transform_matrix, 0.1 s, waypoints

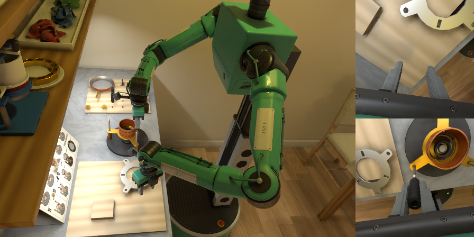R 497 86 203, 0 -1 -100, 0 -100 1, 18. L 469 384 131, 0 -1 -100, -87 -50 0, 42. Base. Camera 562 966 1015, -21 -73 -65, -98 15 14
right matrix: 1.000 0.001 0.003 0.497 0.001 -1.000 -0.005 0.086 0.003 0.005 -1.000 0.203; gripper: 0.018
left matrix: 0.495 -0.869 0.003 0.469 -0.869 -0.495 -0.005 0.384 0.006 0.000 -1.000 0.131; gripper: 0.042
base: 0.000 0.000 0.000

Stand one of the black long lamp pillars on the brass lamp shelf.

right matrix: 1.000 0.000 -0.002 0.497 0.000 -1.000 -0.001 0.087 -0.002 0.001 -1.000 0.193; gripper: 0.000
left matrix: 0.496 -0.868 0.004 0.469 -0.868 -0.496 -0.002 0.384 0.004 -0.002 -1.000 0.131
base: 0.000 0.001 0.000
